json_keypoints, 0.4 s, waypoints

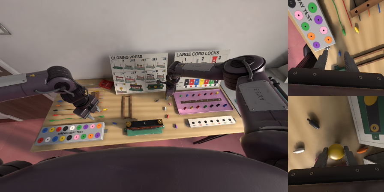R 564 -198 26, 0 0 -100, 98 -22 0, 40. L 366 274 157, 0 0 -100, 90 -43 0, 42. Base. Head -2 56. Camera 127 -1 692, 55 -2 -83, -3 -100 0
{"right": {"points": [563.8, -197.4, 145.7, 534.6, -191.1, 25.6, 593.4, -204.1, 25.8]}, "left": {"points": [365.9, 274.1, 276.8, 393.9, 260.2, 156.8, 337.6, 286.9, 156.7]}, "base": [0.0, 0.0, 0.000], "head": [-0.028, 0.981]}

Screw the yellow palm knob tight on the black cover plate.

{"right": {"points": [564.5, -196.8, 156.9, 554.2, -194.7, 36.9, 575.0, -199.2, 36.9]}, "left": {"points": [366.1, 273.8, 276.8, 394.1, 260.0, 156.8, 337.7, 286.7, 156.8]}, "base": [0.0, -0.1, 0.000], "head": [-0.030, 0.981]}
